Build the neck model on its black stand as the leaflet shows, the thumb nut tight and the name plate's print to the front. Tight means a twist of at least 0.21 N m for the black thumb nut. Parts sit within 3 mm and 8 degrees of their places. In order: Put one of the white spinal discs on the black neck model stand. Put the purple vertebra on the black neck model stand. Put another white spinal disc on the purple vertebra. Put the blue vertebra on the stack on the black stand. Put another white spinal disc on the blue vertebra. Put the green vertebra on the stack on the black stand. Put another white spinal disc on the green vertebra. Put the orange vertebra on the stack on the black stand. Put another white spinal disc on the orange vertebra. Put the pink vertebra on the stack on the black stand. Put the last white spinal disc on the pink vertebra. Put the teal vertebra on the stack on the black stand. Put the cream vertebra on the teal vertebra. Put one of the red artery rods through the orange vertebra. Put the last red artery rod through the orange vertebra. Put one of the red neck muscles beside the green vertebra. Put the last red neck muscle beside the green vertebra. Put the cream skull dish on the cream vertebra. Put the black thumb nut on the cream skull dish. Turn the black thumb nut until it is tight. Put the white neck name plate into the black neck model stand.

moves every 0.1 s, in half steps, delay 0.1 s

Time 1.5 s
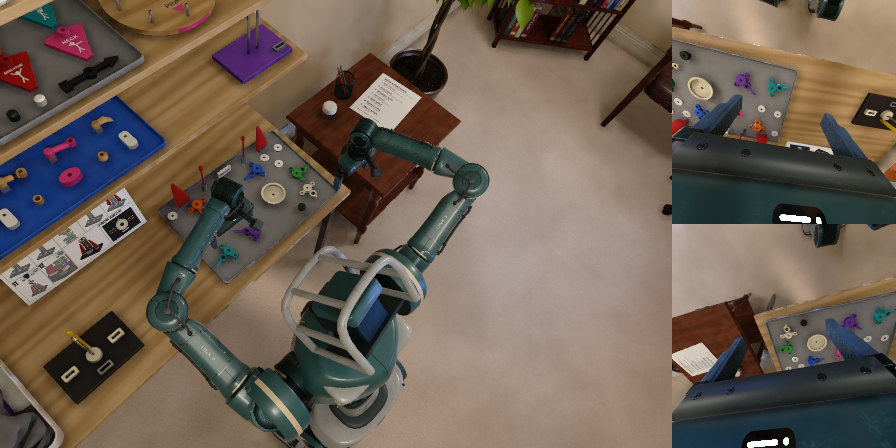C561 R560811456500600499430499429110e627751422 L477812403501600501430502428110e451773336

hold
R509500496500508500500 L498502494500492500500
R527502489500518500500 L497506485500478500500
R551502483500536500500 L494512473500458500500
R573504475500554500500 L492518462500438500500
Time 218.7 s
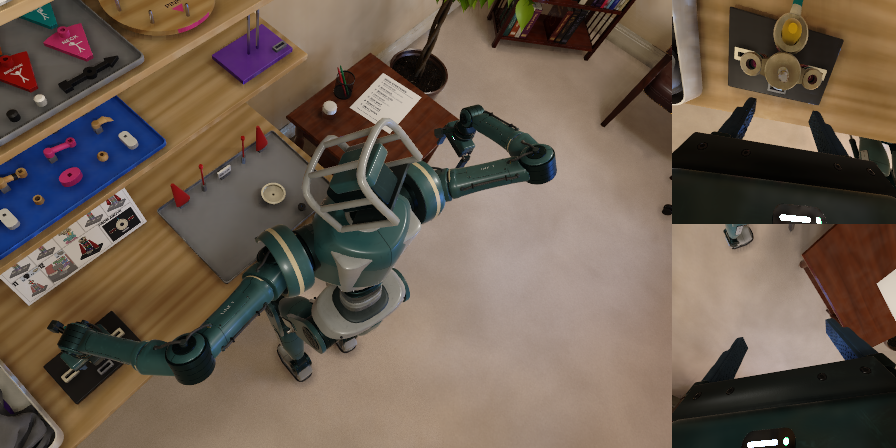C561 R651833500499600501461499592110e673744435 L400850335491599505567502574074e470764309

L568500611
L567500609502500499497
L566498612
L563498611503500501500e479504512
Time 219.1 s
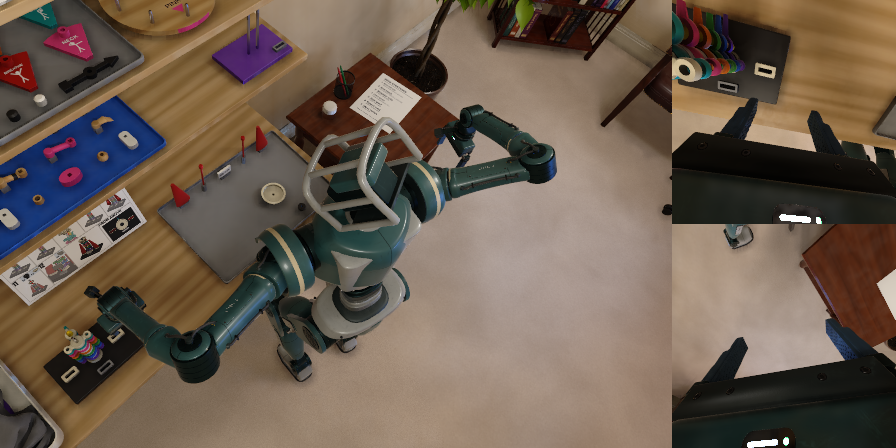C561 R651833500499600501461499592110e673744435 L413850355491599506567502574071e470760310

L563498611e470516516
L563498611502500499497e459524522
L565500610e447534530
L563500611e439548538
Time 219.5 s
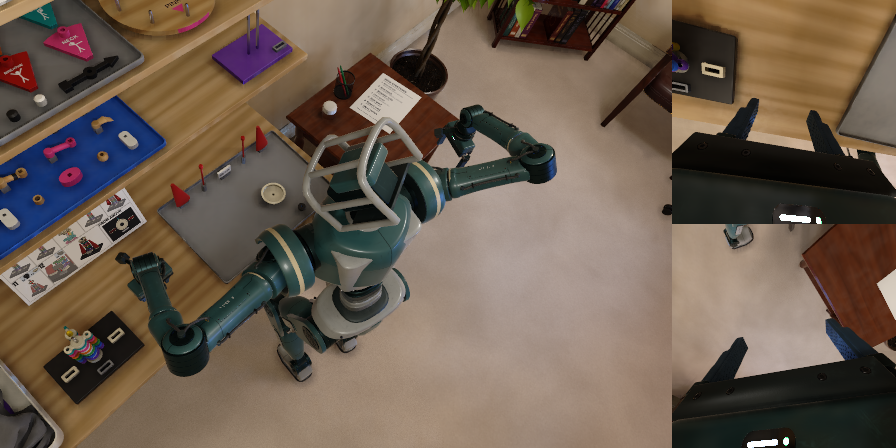C561 R651834500499600501461499592110e673744435 L429850382490599507567502574068e461765315

L563498611501500502500
L563498611501500502496
L563498611
L562496609502500499500
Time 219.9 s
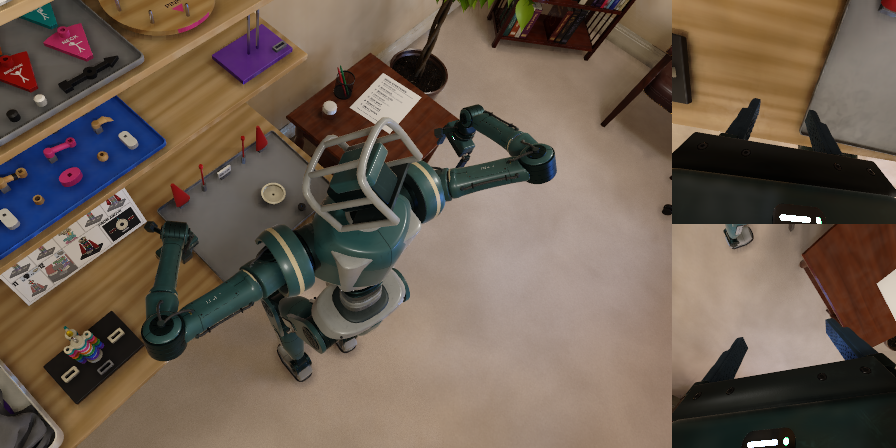C561 R651833500499600501461499592110e673744435 L441849403489599507567502574064e449776324

L565494610503500501500
L565496610503500501497e456594628
L564498613e470582642
L562498613503500501497
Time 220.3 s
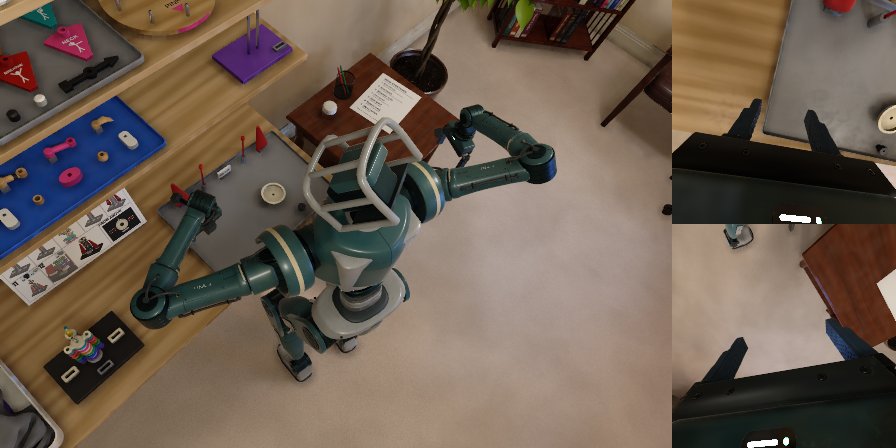C561 R651833500499600501461499592110e673744435 L454848426489599508567502574061e437796348

L560496614504500505500
L558492615507500508496
L555490618513500512500
L549488620517500517496
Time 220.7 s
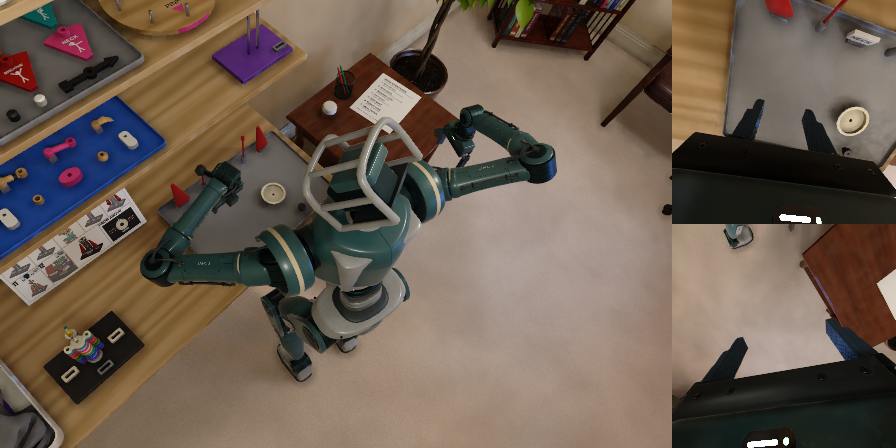C561 R651833500499600501461499592110e673744435 L468847454484598512566502575054e438811386

L544482622521500522500e532486620
L539478626525502527496e533470611
L535474628529502532500e543464608
L530474625530500534496e548460599
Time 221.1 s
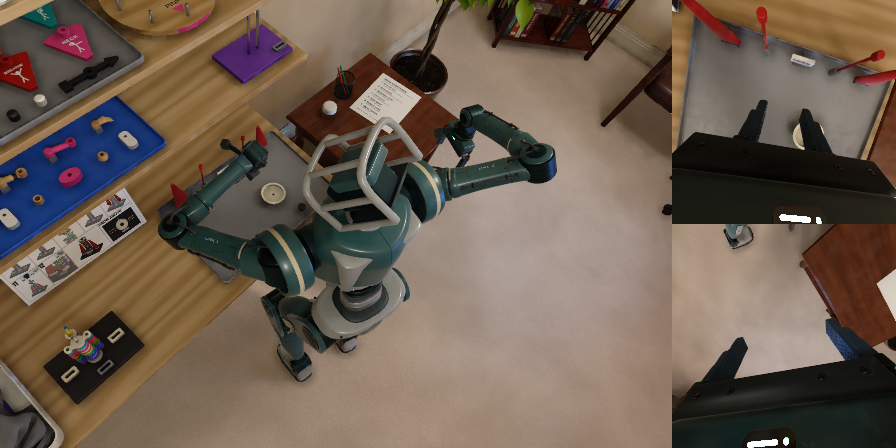C561 R651834500499600501461499592110e673744435 L478843480468591527566502575046e447806411

L522480626532500533500e549458586
L510492622529502532496e552462575
L494510592521502522500e536482544
L484522555511502511496
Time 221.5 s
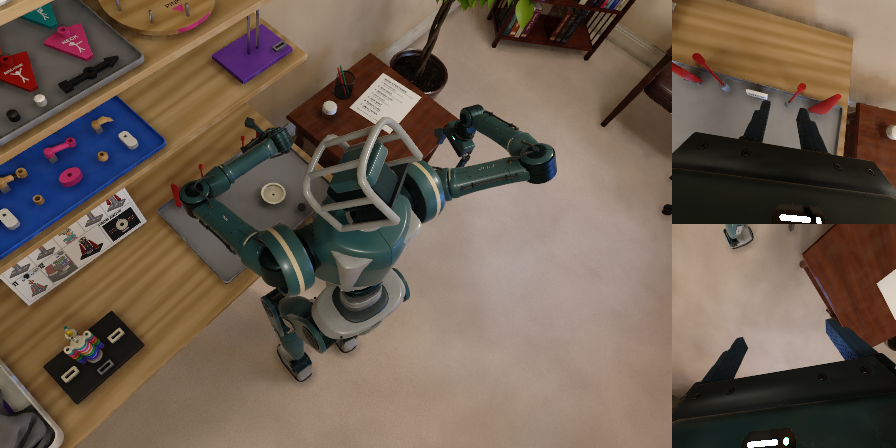C561 R651834500499600501461499592110e673744435 L482840506448573544566502575038e457799427

L485518523
L492508507
hold
hold
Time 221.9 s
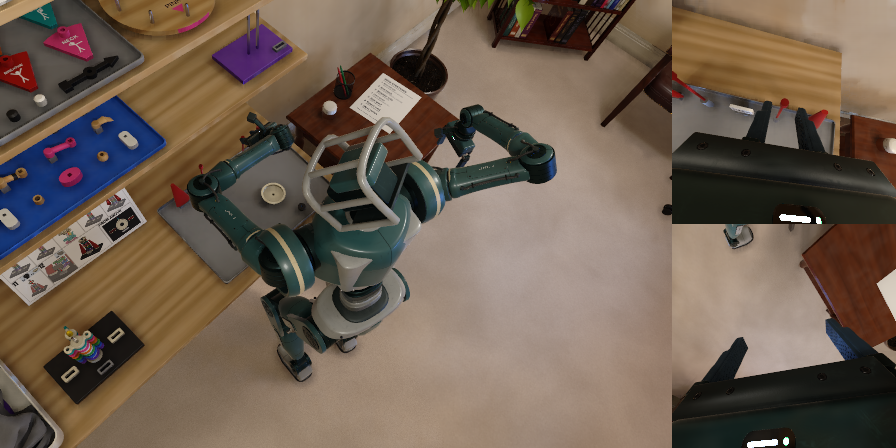C561 R651833500499600501461499592110e673744435 L480842511446571546566502575034e458800427

hold
L487514511
L477526524
L475530524
L479524519
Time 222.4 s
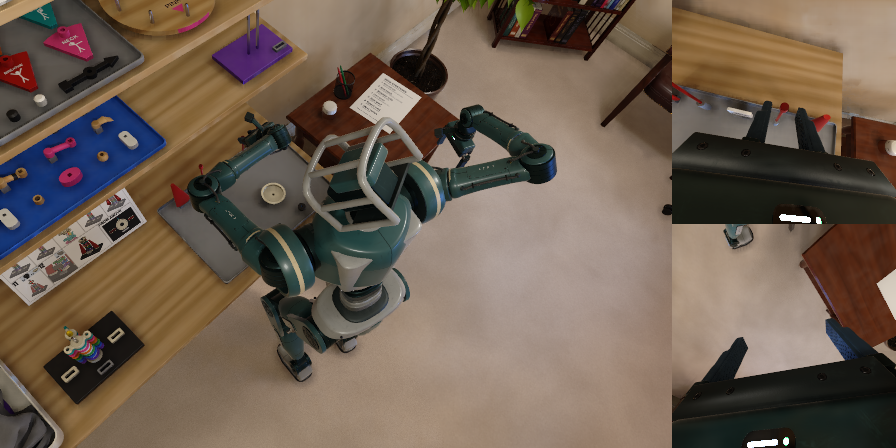C561 R651833500499600501461499592110e673744435 L476846514446571546566502575034e459802428

L489514511
L497506503502500499500
hold
hold
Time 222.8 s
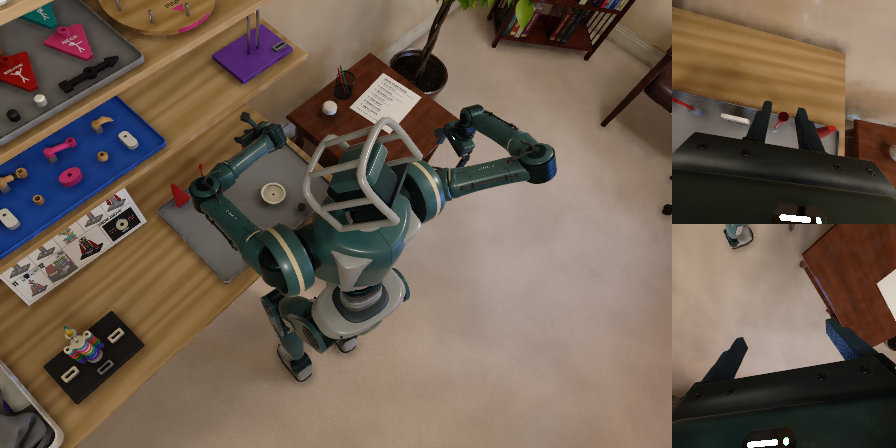C561 R651833500499600501461499592110e673744435 L474849516447571546566501575034e459802427

L500498500500500500497
hold
L500500500500500500497
L500500500
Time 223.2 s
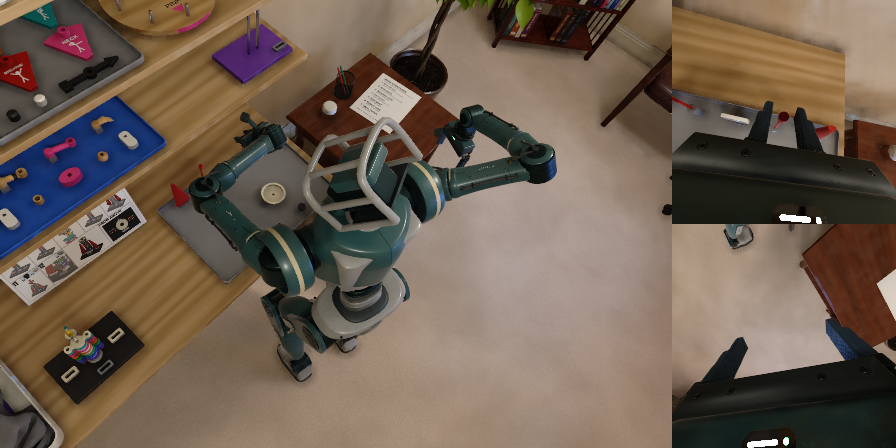C561 R651833500499600501461499592110e673744435 L474849516447571546566501575028e459802427

L500500500500500500497
hold
L500500500500500500497
hold
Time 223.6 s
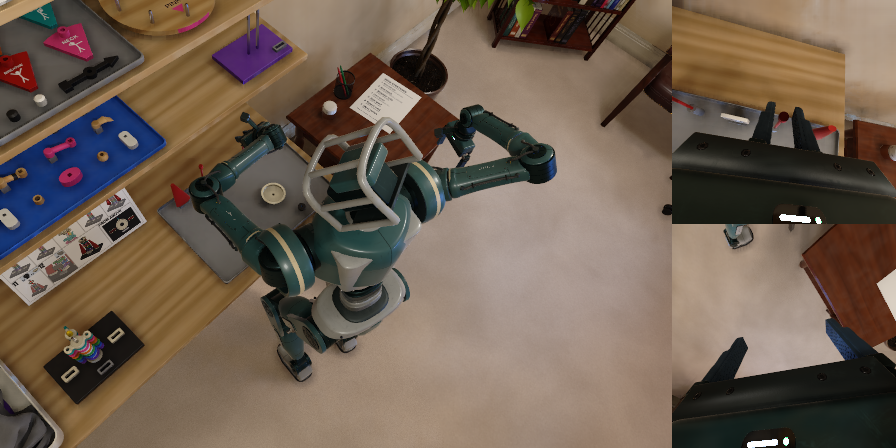C561 R651833500499600501461499592110e673744435 L474849516447571546566501575022e459802427

L500500500500500500497
hold
L500500500500500500497
hold
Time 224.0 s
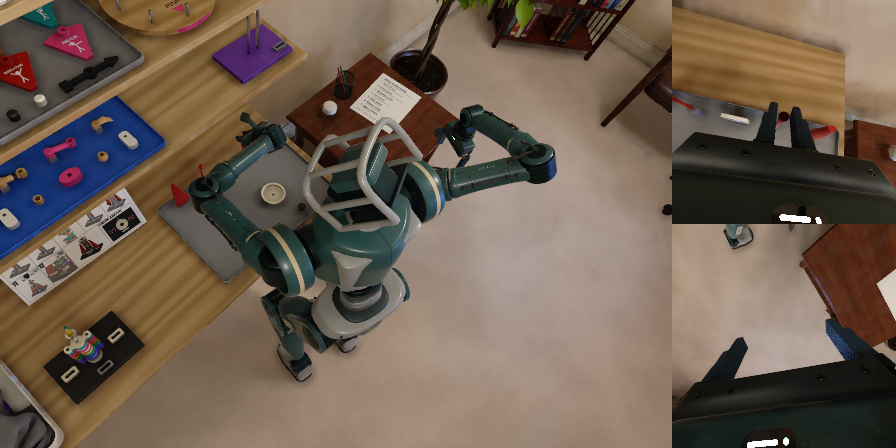C561 R651833500499600501461499592110e673744435 L474849516447571546566501575016e459802427

L500500500500500500497
hold
L500500500500500500497
hold
L500498500500500500497
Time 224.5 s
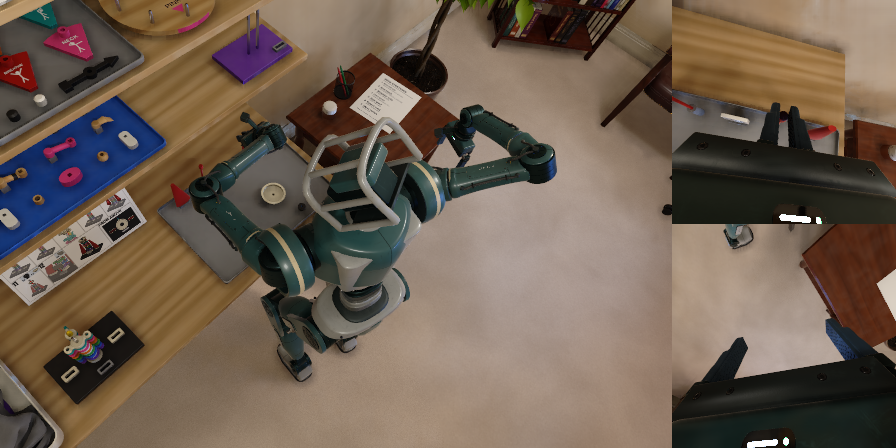C561 R651833500499600501461499592110e673744435 L474849516447571546566501575013e459802427

L502484499
L502468499
L502458499
L503458497
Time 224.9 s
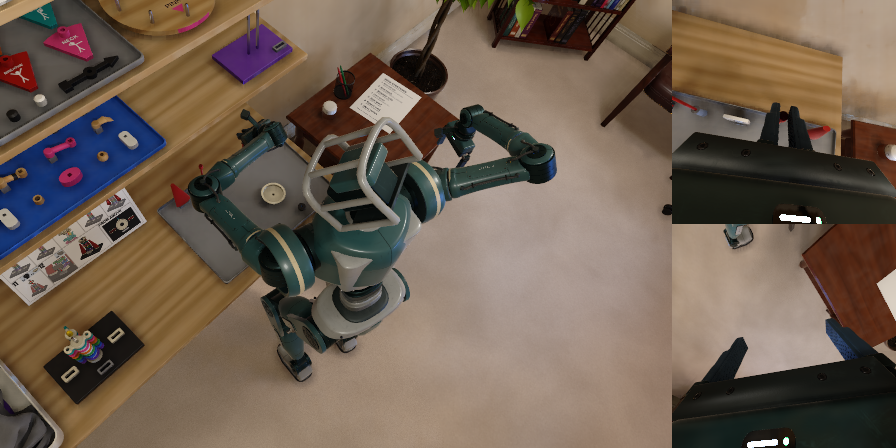C561 R651833500499600501461499592110e673744435 L475844516447571546566501575013e459801428

L516460485
L532462466
L537464433
L524466405e463462469
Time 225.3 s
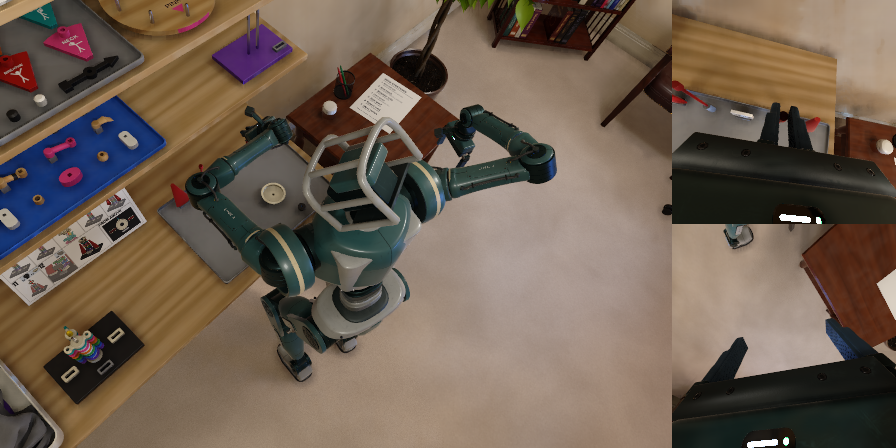C561 R651834500499600501461499592110e673744435 L480835508447571546566501575013e456797426

L486470394e442456443
L446476396
L423480398
L416478401
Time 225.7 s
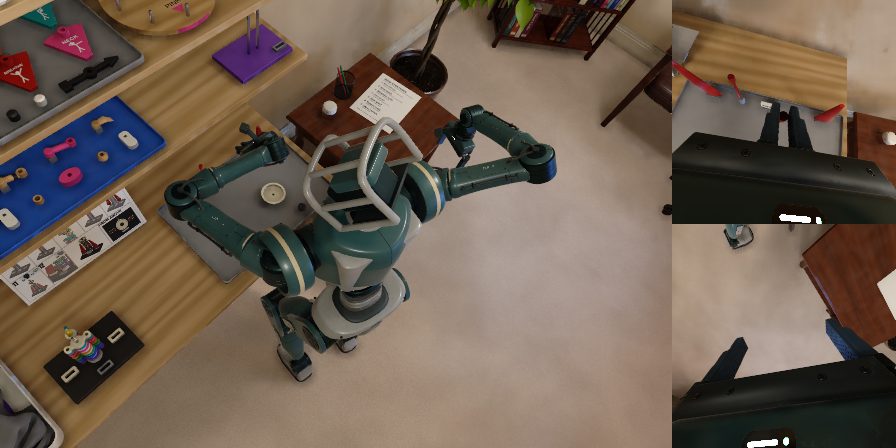C561 R651833500499600501461499592110e673744435 L472829486447571547566501575013e443790410

L414478402
L414478402e457478362
L418478401
L422478401
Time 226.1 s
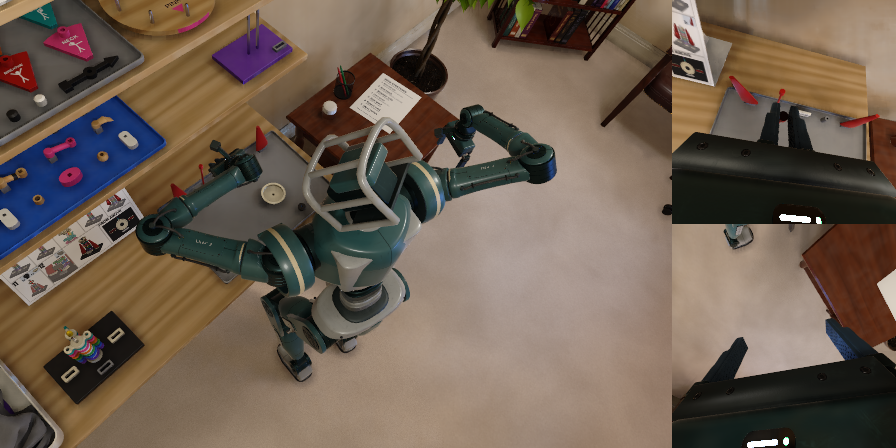C561 R651833500499600501461499592110e673744435 L456824468447571547566501575013e434788388

L425478398
L427478397
L432478393
L435478390
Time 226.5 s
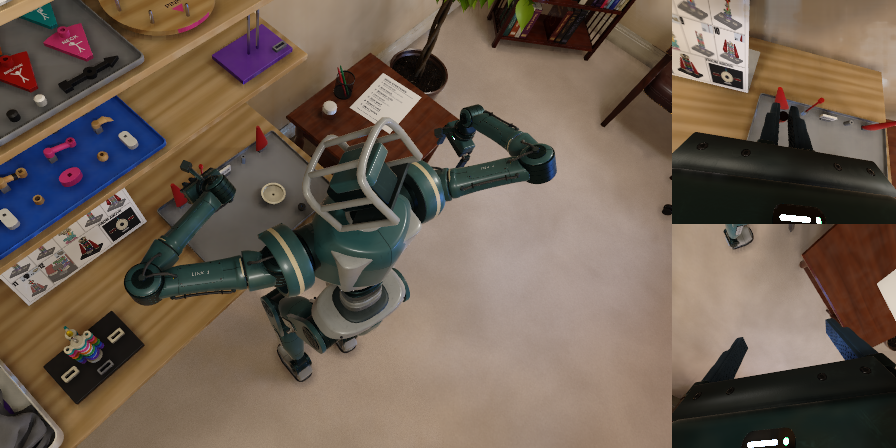C561 R651833500499600501461499592110e673744435 L440820446447571546566501575013e434785355

L440480386
L444480384
L447480383
L452480383e614502393
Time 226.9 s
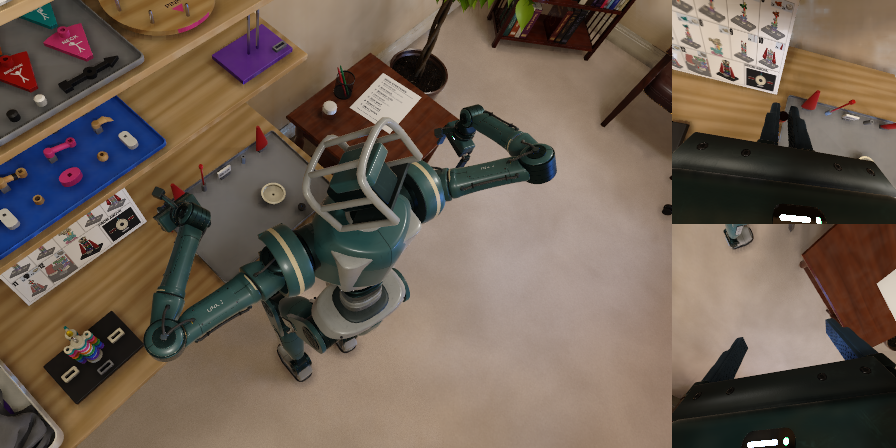C561 R651833500499600501461499592110e673744435 L427815418447571546566501575013e456783316

L453480381e613510413
L455480380
L461480378
L465478379e595524462
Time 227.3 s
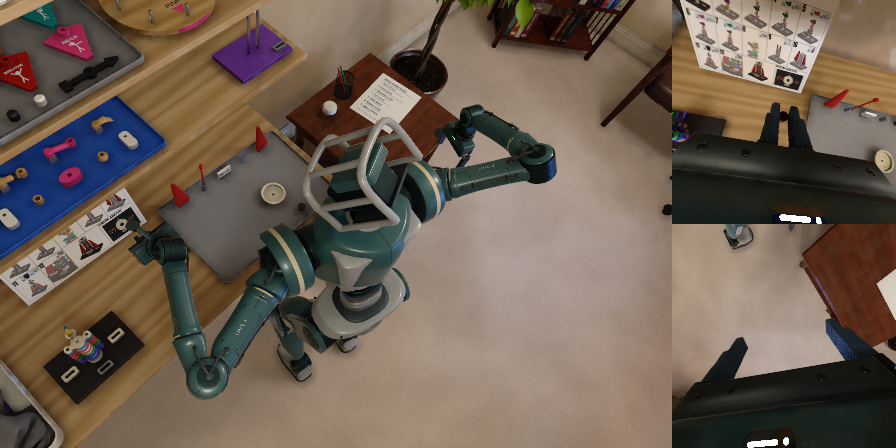C561 R651833500499600501461499592110e673744435 L418811396447571546566501575013e475784303

L466478376e582534473
L468482375e570526482
L471480376e552520491
L471478378498500501500e538518494
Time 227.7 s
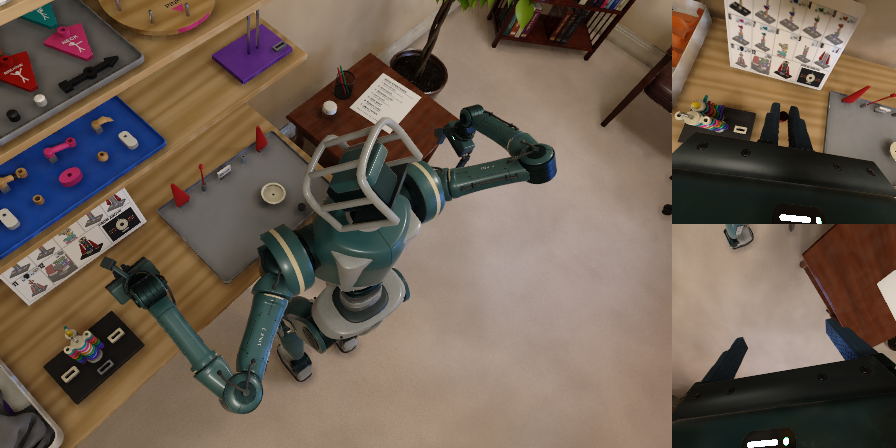C561 R651833500499600501461499592110e673744435 L411806369447571546566500575013e493790296

L471480376e526514496
L468482375e513508500
L452482383e488502502
L432488399e455490506
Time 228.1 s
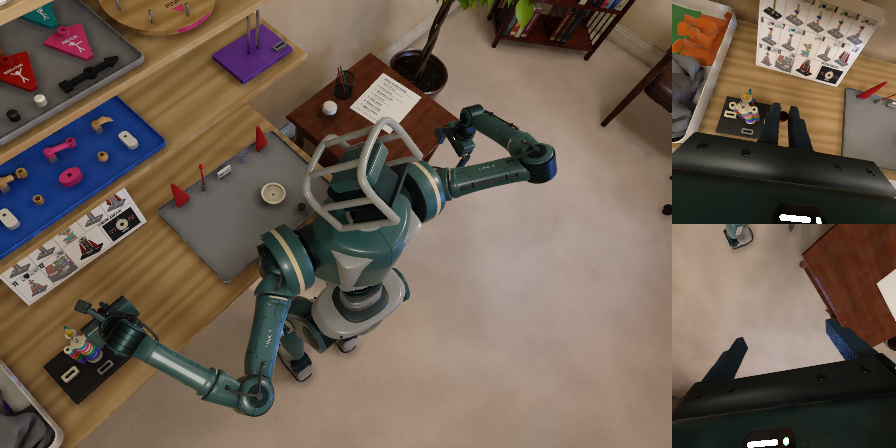C561 R651833500499600501461499592110e673744435 L403801340447571546566501575013e498793296

L408498432e428488514
L394506463e414476522
L407512490e425470522
L433512504e443482519
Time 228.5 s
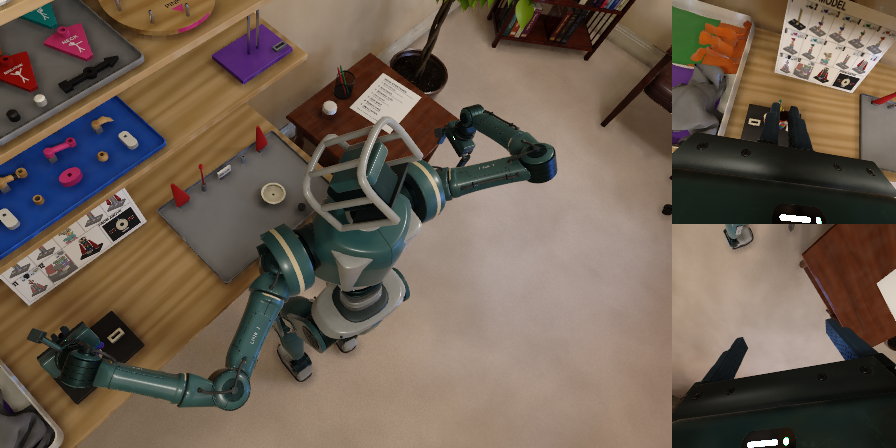C561 R650833500499600501461499592110e673744435 L384802330447571547567500575013e483789299

L464504507
L487500505
hold
hold
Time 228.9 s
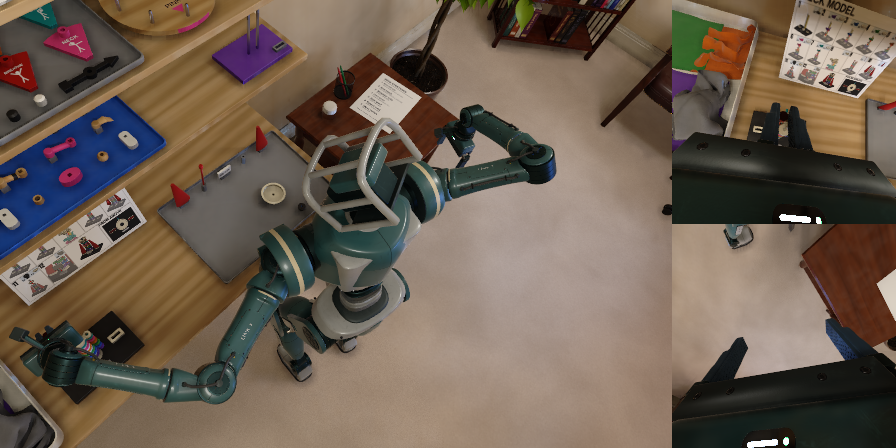C561 R651833500499600501461499592110e673745435 L379803331447571546566501575013e479788301

hold
hold
L500506500
L502510499
L502508499
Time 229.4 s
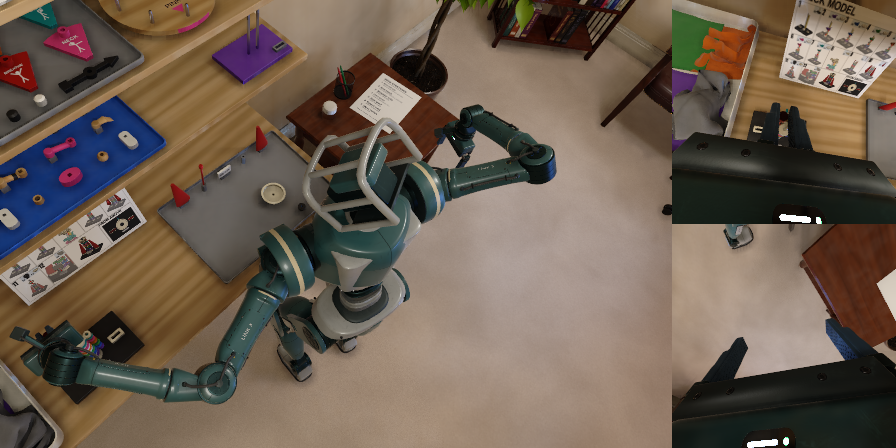C561 R651833500499600501461499592110e672745435 L379803331447571546566501575013e479788301

L500506500
L500508500
L500510500
L500510500
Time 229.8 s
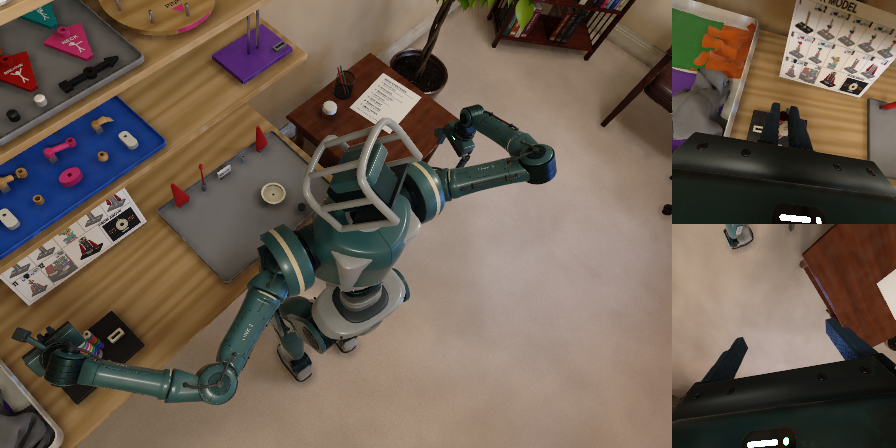C561 R651833500499600501461499592110e673745435 L379805331446571546566501575013e479789301

L500510500
L500512500
hold
L500502500
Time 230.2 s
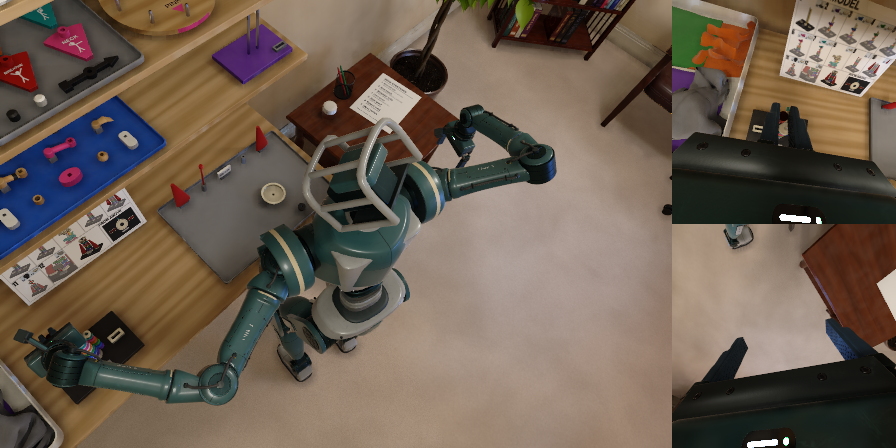C561 R651833500499600501461499592110e673745435 L379807331446571546566501575013e480789300

hold
hold
L500518500
L500536500
L502548499
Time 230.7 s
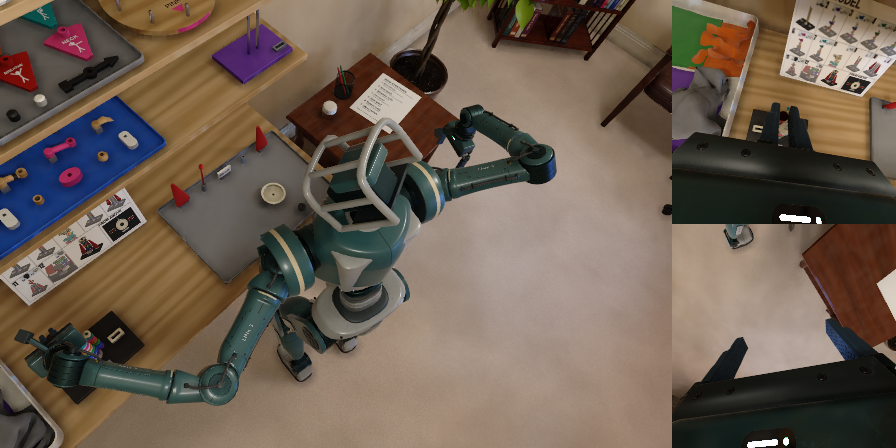C561 R651834500499600501461499592110e673745435 L379810331446571546566501575013e480790300

L500552500
L500556500e503524501
L500556500
L500556500
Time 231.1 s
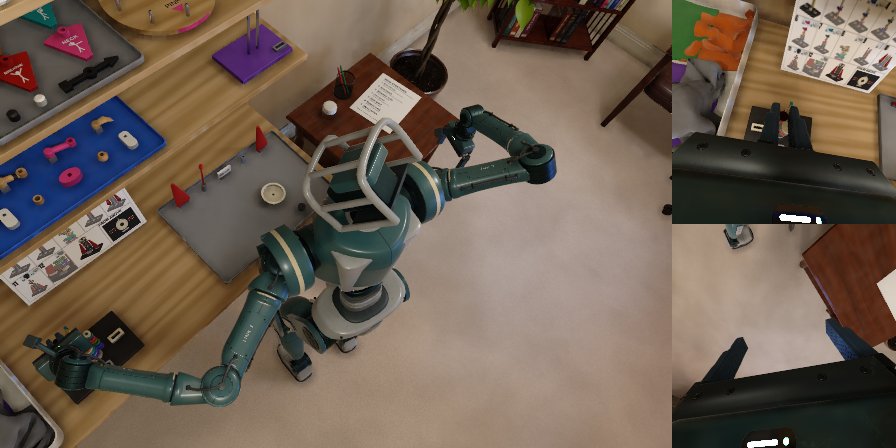C561 R651833500499600501461499592110e673744435 L379821331446571546566501575013e482795300

L502556499
L502552499
L500546500
L500538500
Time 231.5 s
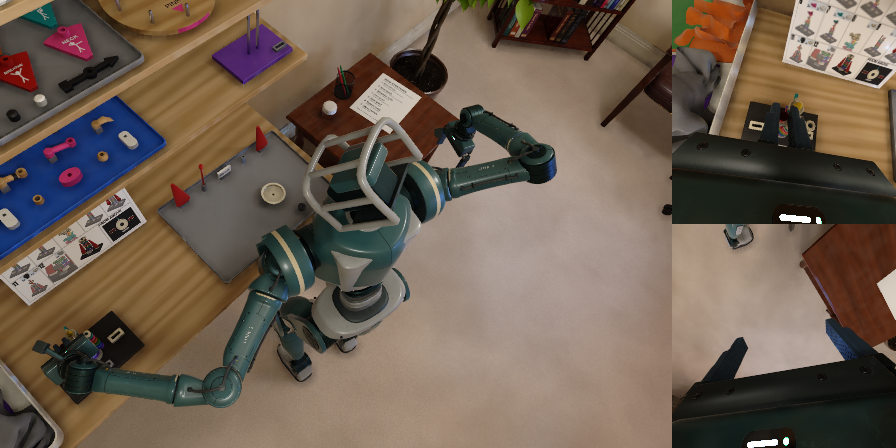C561 R651833500499600501461499592110e673744435 L379832331446571546566501575013e483798300

L500530500
L500516500
hold
L502500499
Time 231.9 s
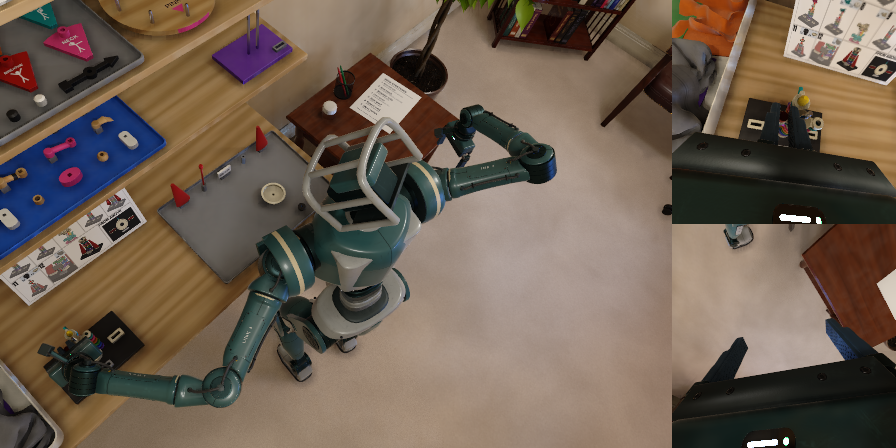C561 R651833500499600501461499592110e673744435 L379838331446571546566501575013e483799301

hold
L500500500500500500510
hold
hold
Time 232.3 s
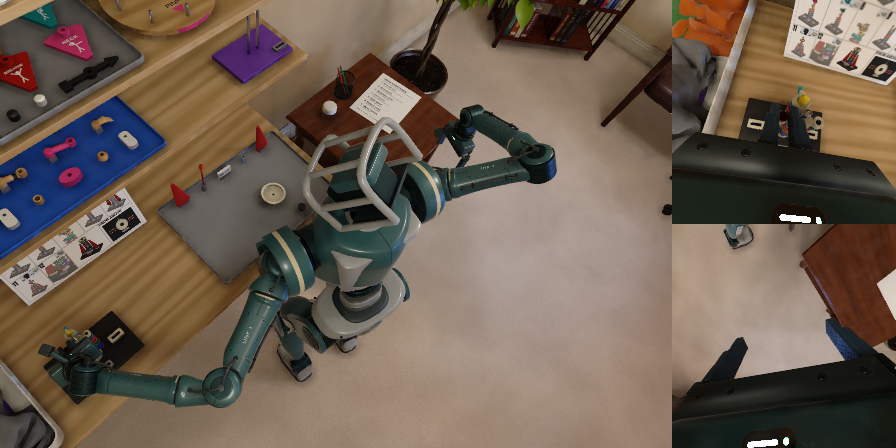C561 R651833500499600501461499592110e673744435 L379838331446571546566501575013e483799301

hold
L502500499e503508501
L509488490
L521472481
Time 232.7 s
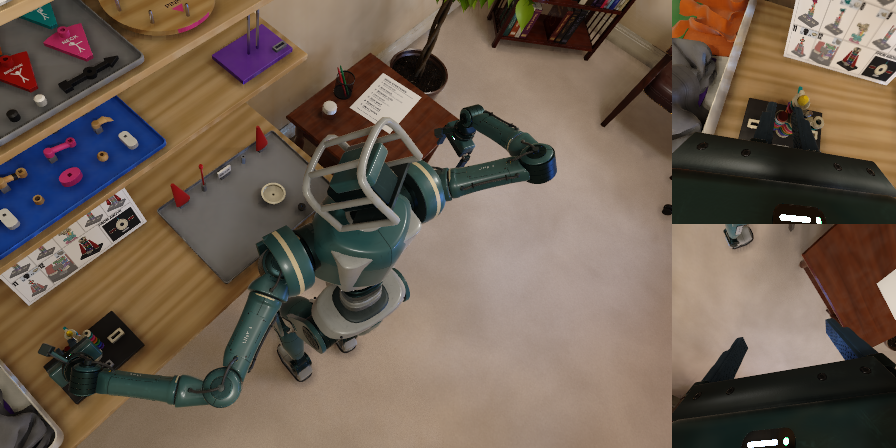C561 R651833500499600501461499592110e673744435 L380838331447571546566501575023e484800301

L535456474
L547446476
L563446502
L576454531e568488483
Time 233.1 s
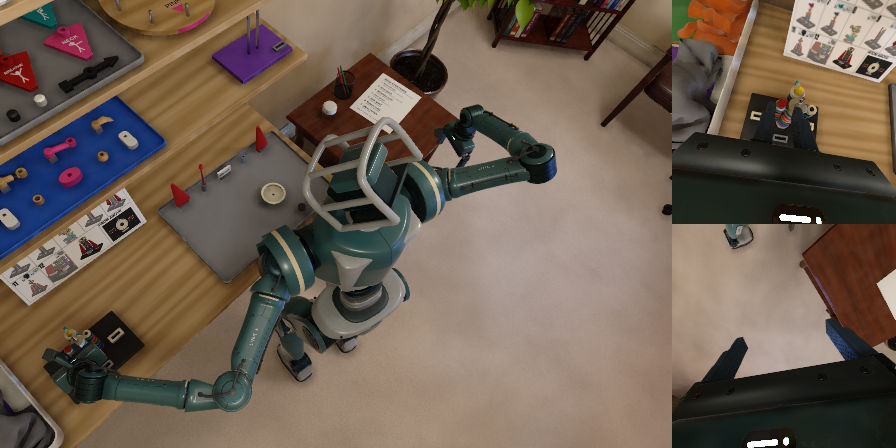C561 R651833500499600501461499592110e673744435 L388828326446571546566502575023e493796297

L563468536e556496490
L537482525
L523490517
L523492515
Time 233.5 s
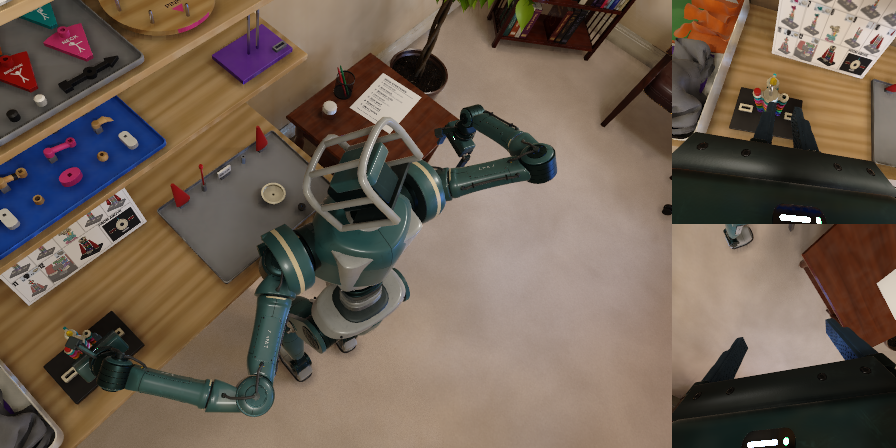C561 R651833500499600501461499592110e673744435 L399822332446571545566502575023e502795295

L524488519e514530503
L524488519e495596521
L522488518e474630540
L526488518e462634557
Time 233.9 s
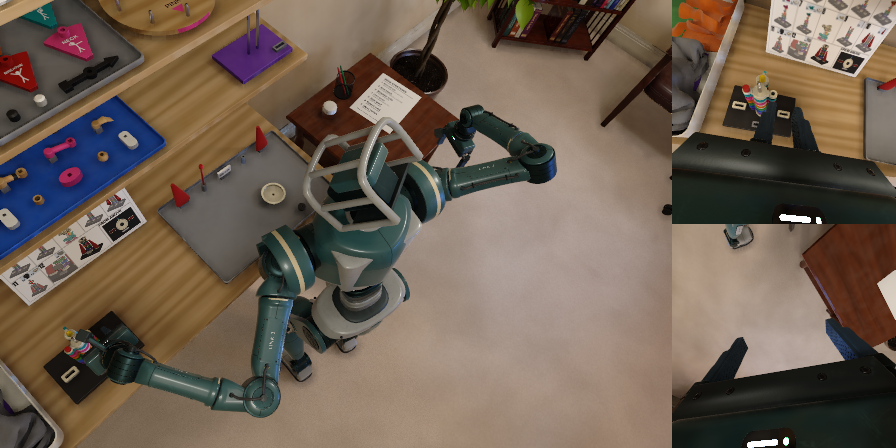C561 R651834500499600501461499592110e673744435 L405819336446571546566502575023e502811299

L537484525e452624571
L543480529e449602575
L545480530e454574566
L542482527e464548552
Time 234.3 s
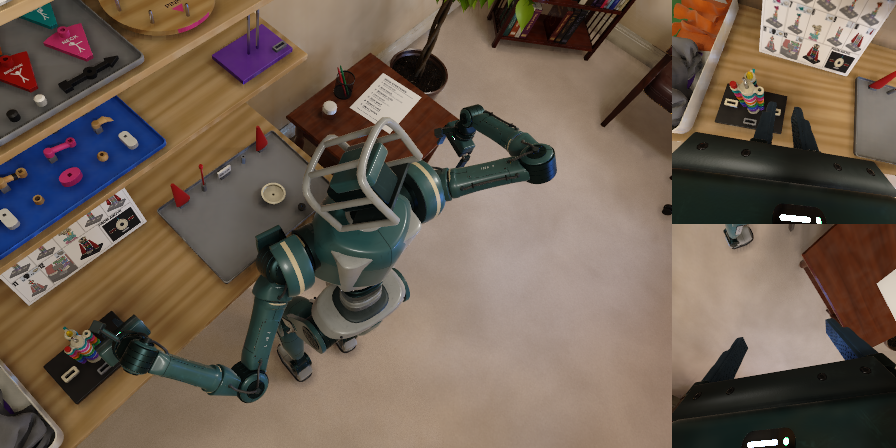C561 R651833500499600501461499592110e673744435 L411816340446570546566502575023e495830311

L539484524e474532538
L525490516e482516522
L509496507
hold
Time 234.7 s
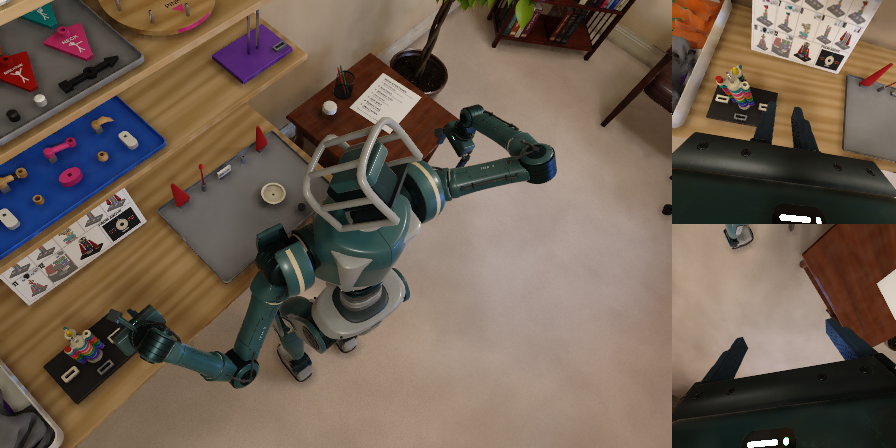C561 R651834500499600501461499592110e673744435 L419813345446571546566502575023e489838319

hold
hold
R500506500 L500504500
R500516500e500514500 L500516500e500516500
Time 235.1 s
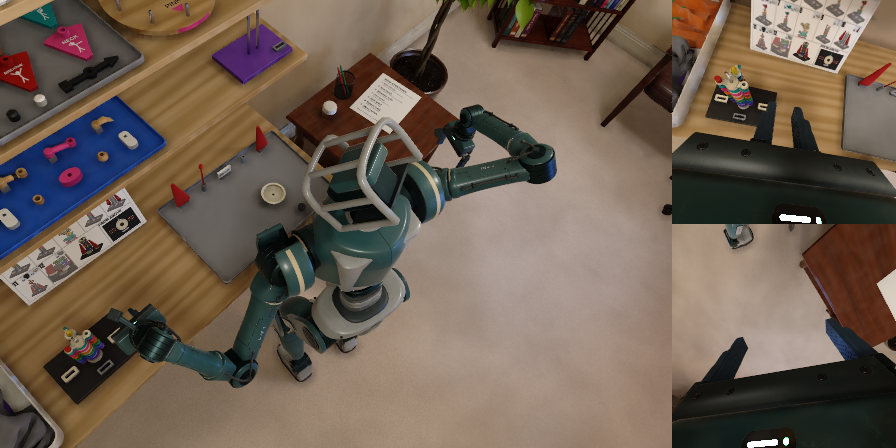C561 R651834500499600501461499592110e673744435 L419813345446571546566501575023e489838319

R500528500e500530500 L500530500e500530500
R500540500e500540500 L500540500e500540500
R500550500e501542504 L500548500e505546502
R500552500e500544504 L500550500e507546502
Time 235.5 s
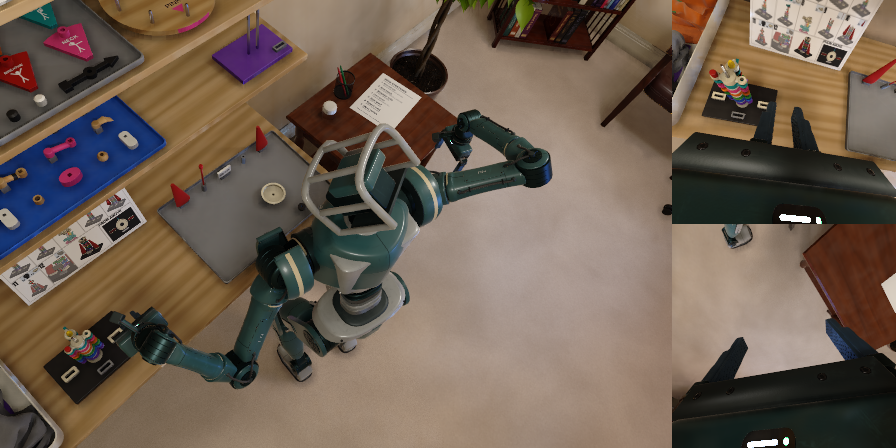C561 R651842500499600501461499592110e673752436 L419822345446571546566501575023e489846320

R500546500e501542502 L500548500e501546504
R500542500e500542500 L500544500e501544502
R500542500e500542500 L500542500e498542501
R500542500e500542500 L500540500e500542500
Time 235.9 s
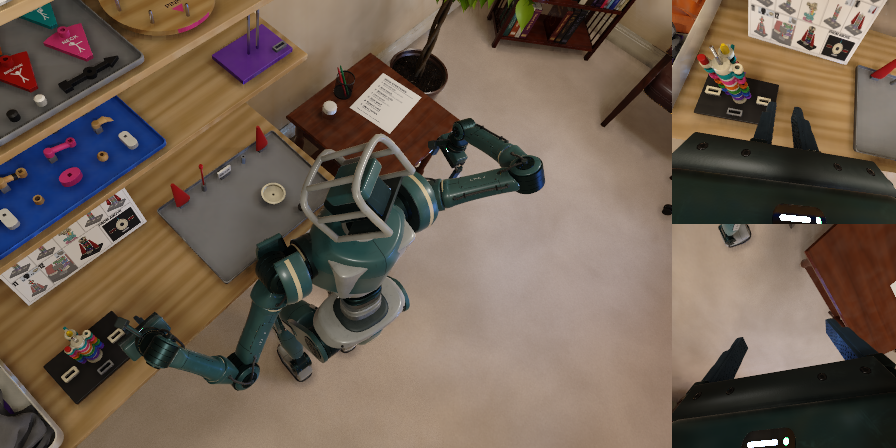C561 R651851500499600501461499592110e673759436 L419830345446571546566501575023e490853320

R500542500e500542500 L500540500e498542501
R500540500e499542498 L500540500e501540497
R500542500e500542500 L500542500e500542500
R500538500e499540498 L500540500e499540498
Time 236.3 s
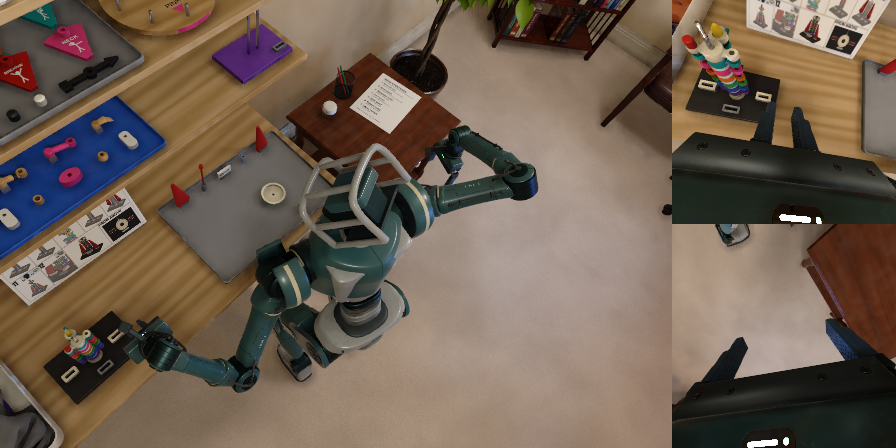C561 R651861500499600501461499592110e673770436 L419840345446571546566501575023e490864320

R500540500e499542498 L500540500e499540498
R500542500e499544498 L500542500e501542497
R500538500e499544498 L500538500e497542499
R500528500e500538494 L500528500e490534497
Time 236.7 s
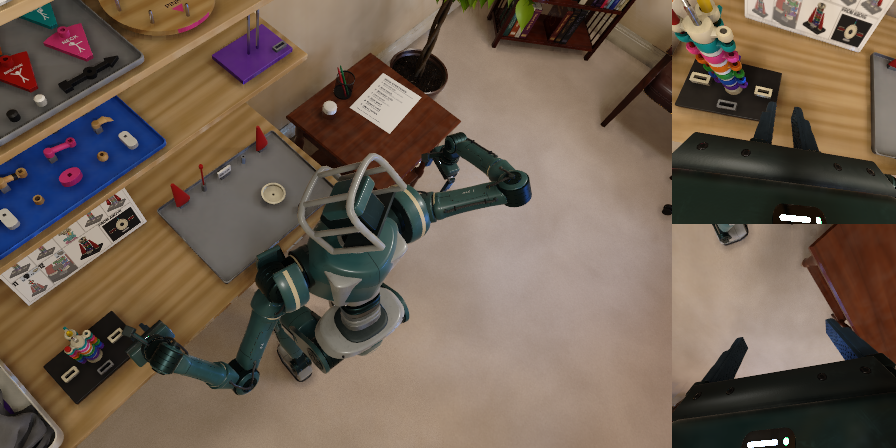C561 R651870500499600501461499592110e673779436 L419849345446571546566501575023e490873320

R500514500e498522494 L500514500e493520498
hold
hold
hold
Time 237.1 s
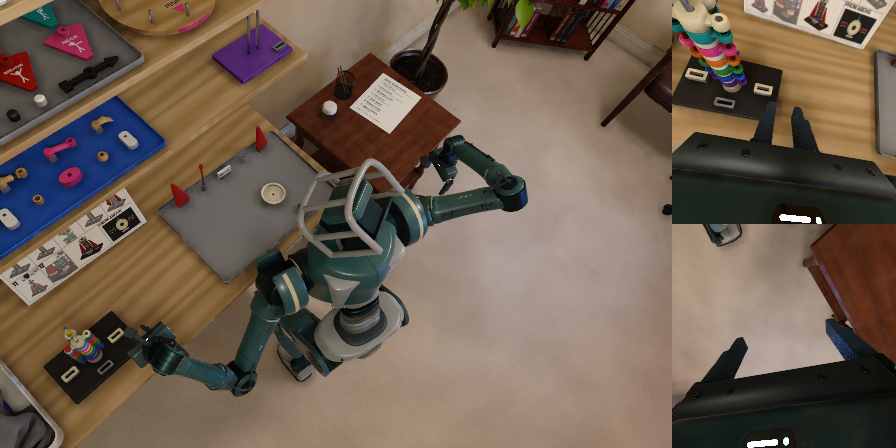C561 R651871500499600501461499592110e672782435 L419851345446571546566501575023e488875319

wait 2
E508491
E526471
E544451
E549446
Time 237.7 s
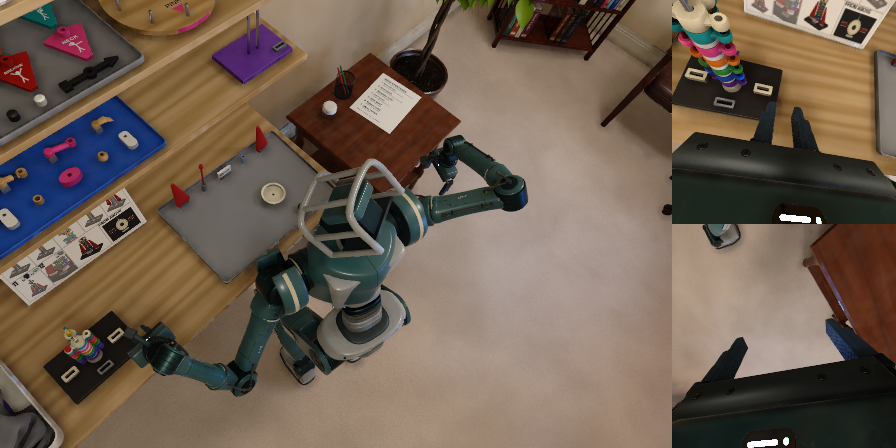C561 R651871500499600501461499592110e672782435 L419851345446571546566501575023e489875319

E535460
hold
hold
hold
